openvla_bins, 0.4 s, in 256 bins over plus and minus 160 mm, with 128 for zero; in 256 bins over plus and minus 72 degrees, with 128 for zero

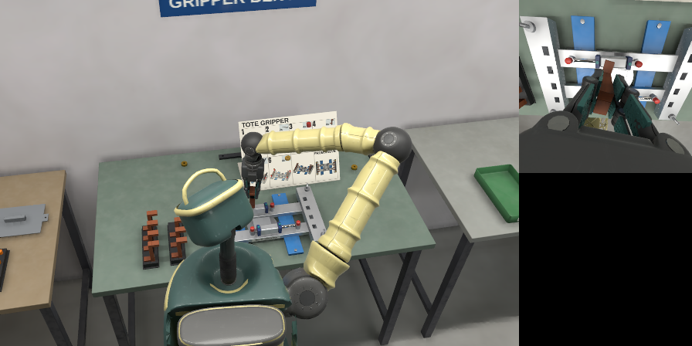R -26 68 1969, -2 73 69, 100 6 -3, 20. Base. Camera 1568, 2 -73 -68

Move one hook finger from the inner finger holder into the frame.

215 121 139 127 181 177 23 128 128 128
